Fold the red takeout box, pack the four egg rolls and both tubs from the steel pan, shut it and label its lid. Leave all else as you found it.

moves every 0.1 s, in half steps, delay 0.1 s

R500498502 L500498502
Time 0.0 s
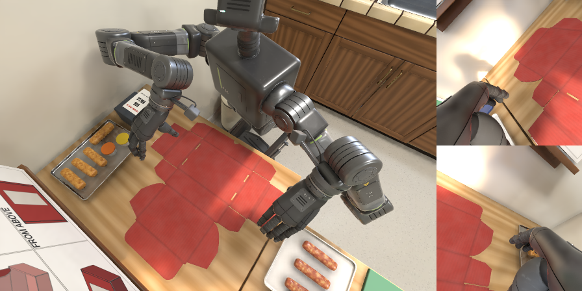C560 R458628321500600500420501439096t515488623i521606624m504606625r487607622l472604602e424599392 L540635275501600501580498560096t515512623i521394624m504394625r487393622l472396602e606647283

B498503501
B492510505
B484519509
B476528514
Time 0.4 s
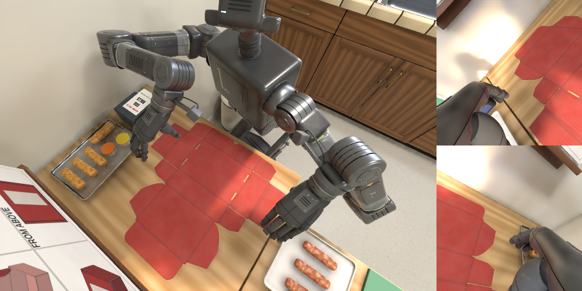C560 R463628319501600500421501438096t515488623i521606624m504606625r487607622l472604602e429599389 L546635274502600501579498561096t515512623i521394624m504394625r487393622l472396602e613648283

B469536517
B463543521
R502498502 L502498502 B460546522
B458549524
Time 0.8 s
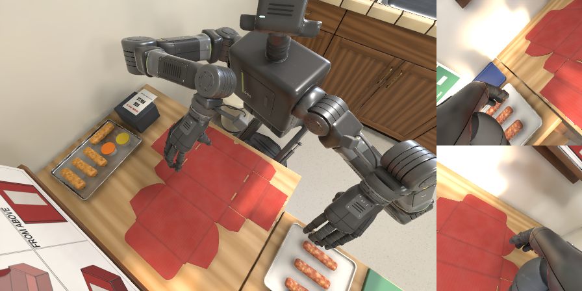C560 R487628311500600500425501434096t515488623i521606624m504606625r487607622l472604602e445599381 L572635271501600501576498565096t515512623i521394624m504394625r487393622l472396602e633648283

B458548524
B460546523
B463543521
B467538518
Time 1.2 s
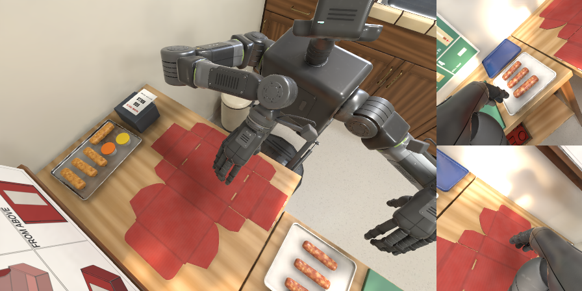C560 R520628303500600501429501429096t515488623i521606624m504606625r487607622l472604602e473599370 L608635269501600501571498570096t515512623i521394624m504394625r487393622l472396602e668647284

B473531515
B481523511
B490513507
hold
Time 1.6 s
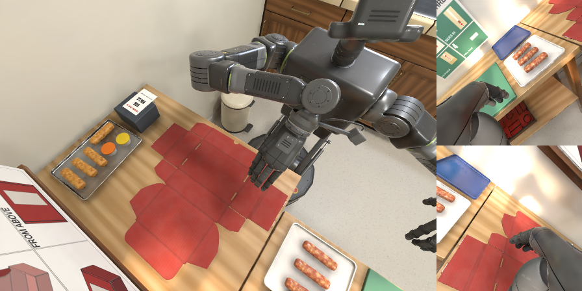C560 R541628299500600500432500427096t515488623i521606624m504606625r487607622l472604602e492599363 L630635269501600501568499573096t515512623i521394624m504394625r487393622l472396602e691647287

hold
hold
hold
hold
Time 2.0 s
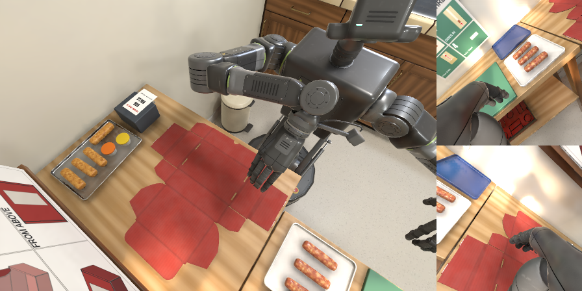C560 R539628299501600501432501426096t515488623i521606624m504606625r487607622l472604602e494599362 L628635269501600501568498573096t515512623i521394624m504394625r487393622l472396602e693647287

hold
hold
hold
R498496502 L498494502
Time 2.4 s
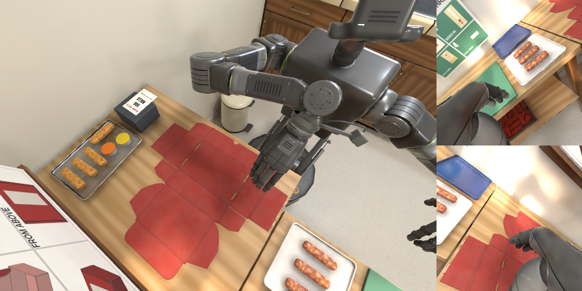C560 R540628299500600501432501426096t515488623i521606624m504606625r487607622l472604602e494599362 L629635268501600501568498573096t515512623i521394624m504394625r487393622l472396602e693647287

R503484504e505478505 L501486504e498494500
R503470504e508454513 L503472504e496482501
R503456506498500502500e512438520 L503458506498500502500e499468504
R501448506e514436520 L501448506e502456502
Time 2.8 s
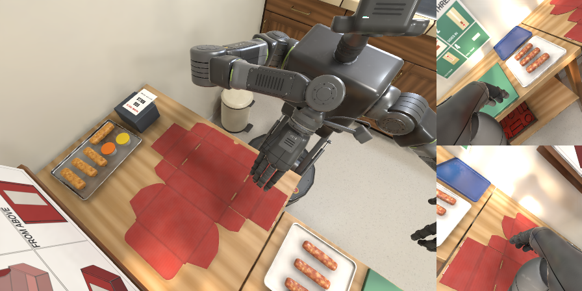C560 R540622299500600500432500426096t515488623i521606624m504606625r487607622l472604602e496591365 L629630269501600501568499573096t515512623i521394624m504394625r487393622l472396602e693643287

R501444504e513440518 L501446504e502450500
R498454502e511448514 L498454500e502456502
R498462502e508454513 L498460500e503462506
R498462502e508454513 L498458502e503460506
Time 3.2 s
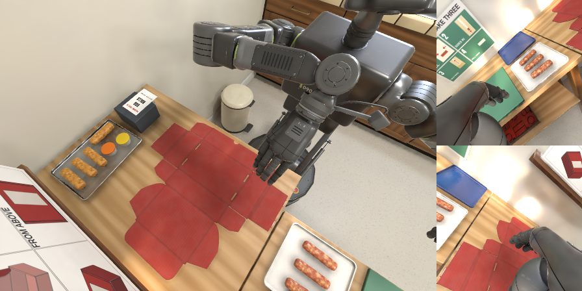C560 R541613299499600500432500426096t515488623i521606624m504606625r487607622l472604602e497582368 L630621269500600501568499573096t515512623i521394624m504394625r487393622l472396602e693635287

R498460502e508454511 L498458502e503462506
R498460502e508454511 L498460502e503462506
R498460500e508454509 L498460502e503462504
R498464500e507458507 L498462500e501464504
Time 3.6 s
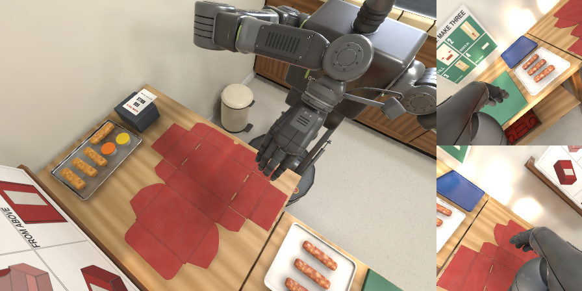C560 R541605299499600500432500426096t515488623i521606624m504606625r487607622l472604602e499572370 L630613269500600501568499573096t515512623i521394624m504394625r487393622l472396602e694626288

R498462500e507456507 L498460500e501462504
R498462500500500498500e507456507 L498460500e501462504
R496462503e507456507 L498462502500500498500e501462504
R496464501e507456505 L496462503e499464504
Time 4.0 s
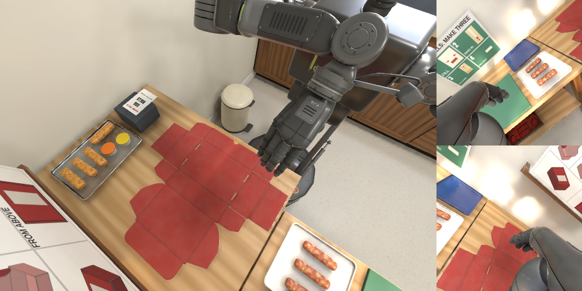C560 R540596299500600500432500426096t515488623i521606624m504606625r487607622l472604602e501560373 L630604269501600501568499573096t515512623i521394624m504394625r487393622l472396602e695615289

R498470500e505456503 L496468501e497472507
R498482500e504470501 L498480500e494488503
L498494500
hold
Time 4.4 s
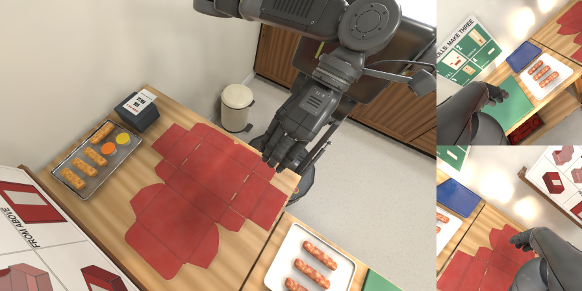C560 R540593299500600500432500426096t515488623i521606624m504606625r487607622l472604602e501554374 L629600268501600501568499573096t515512623i521394624m504394625r487393622l472396602e694611290

R498496502500500500500 L498496502500500500500
hold
hold
R500498502
R506502501499500494500
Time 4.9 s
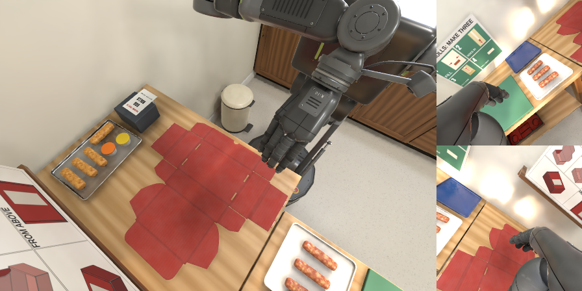C560 R540593299500600501432500426096t515488623i521606624m504606625r487607622l472604602e501554374 L629600269501600501568498573096t515512623i521394624m504394625r487393622l472396602e694611290

R516508497499500484500
R528516495499502470500e493518497
R542522495500504455500e491528495
R558520494500508443500e487542494
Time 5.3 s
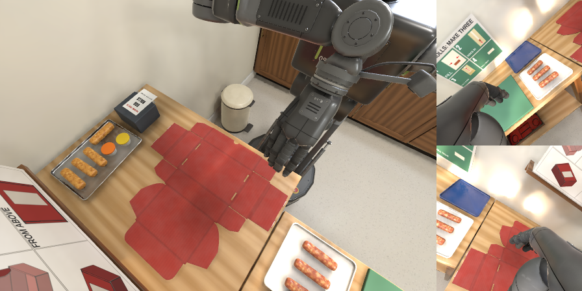C560 R545595298516599500432511427096t515488623i521606624m504606625r487607622l472604602e500557373 L629600268501600501568499573096t515512623i521394624m504394625r487393622l472396602e694611290

R570516492502512431500e486552492
R578506491504516416500e483558497
R577492489506522406500e480570501
R575470485512528392500e480584503
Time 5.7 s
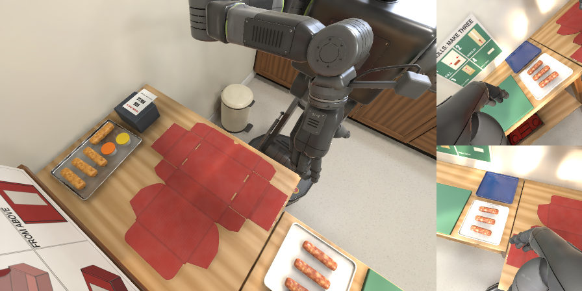C560 R565597295571571497444553436096t515488623i521606624m504606625r487607622l472604602e496571373 L629600268501600501568499573096t515512623i521394624m504394625r487393622l472396602e694611290

R559448480518534381500e483588507
R536426471526540372500e486594511
R500412464535544364500e489602518
R453410453544546354500e494610523
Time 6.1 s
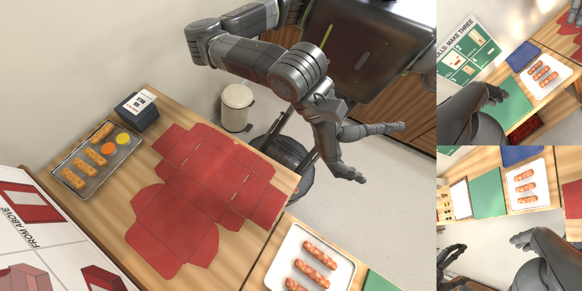C560 R575584290598503481488589455096t515488623i521606624m504606625r487607622l472604602e493584374 L629600268501600501568498573096t515512623i521394624m504394625r487393622l472396602e694611290

R401416442553548349500e499610531
R349442437558548344500e505612538
R309476440558546344500e509604543
R275518446558544342500e512598547
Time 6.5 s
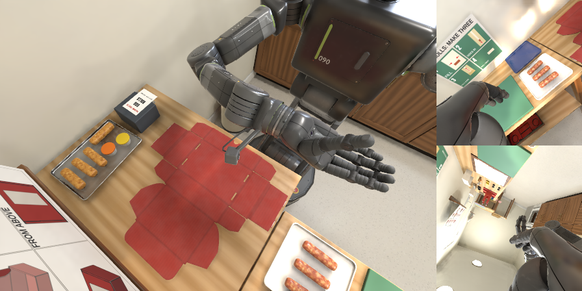C560 R544566274531432434579557478096t515488623i521606624m504606625r487607622l472604602e493611383 L629600268501600501568499573096t515512623i521394624m504394625r487393622l472396602e694611290

R260558460552544345500e516588546
R259590481546544354500
R275608502537544364500
R295622521531544373500
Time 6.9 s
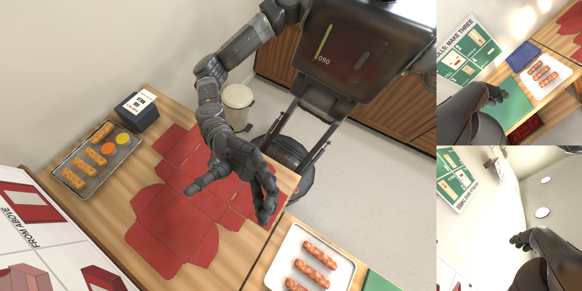C560 R498581268455465418589480460096t515488623i521606624m504606625r487607622l472604602e495624390 L629600268501600501568499573096t515512623i521394624m504394625r487393622l472396602e694611290

R320628537526544382500
R346628551522542391500
R372622561517542400500
R396620565515542408500
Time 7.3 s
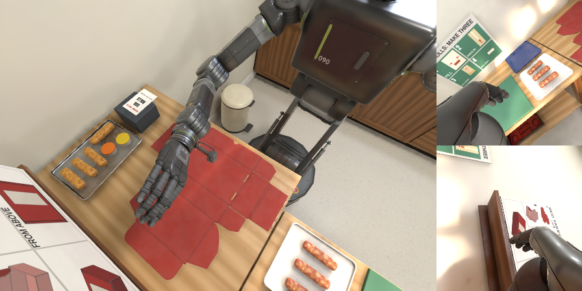C560 R461610277430531436533435432096t515488623i521606624m504606625r487607622l472604602e497631397 L629600268501600501568498573096t515512623i521394624m504394625r487393622l472396602e694611290

R422608566512540419500e505514517
R439602567511536425500
R454588565511534433500
R469578558510530441500
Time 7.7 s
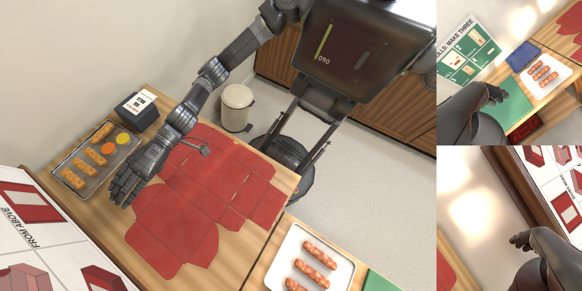C560 R446634291447574458475439425096t515488623i521606624m504606625r487607622l472604602e498634401 L629600268501600501568498573096t515512623i521394624m504394625r487393622l472396602e694611290

R480564550508526452500e500504510
R489550542506522462500
R494538536505516469500
R497528527504512477500
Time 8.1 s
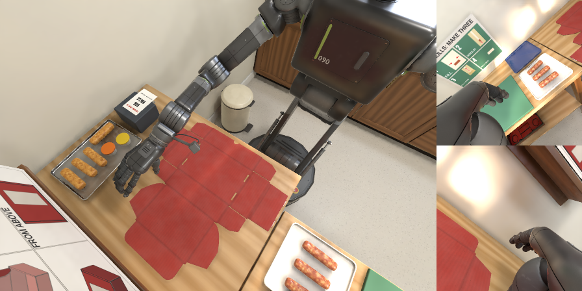C560 R443648301468590470443457430096t515488623i521606624m504606625r487607622l472604602e498636404 L629600268501600501568498573096t515512623i521394624m504394625r487393622l472396602e694611290

R497514517504508487500
R499506506
hold
R500498502
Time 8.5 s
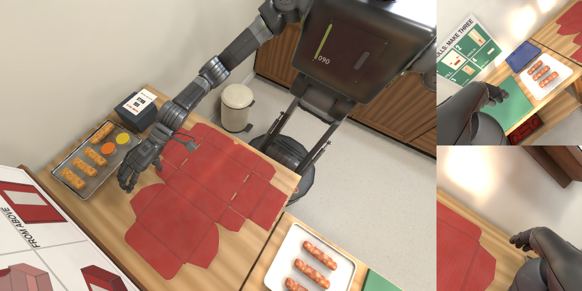C560 R443651304475593473437463432096t515488623i521606624m504606625r487607622l472604602e498636404 L629600268501600501568498573096t515512623i521394624m504394625r487393622l472396602e694611290

R500498502
hold
hold
hold
R498496502
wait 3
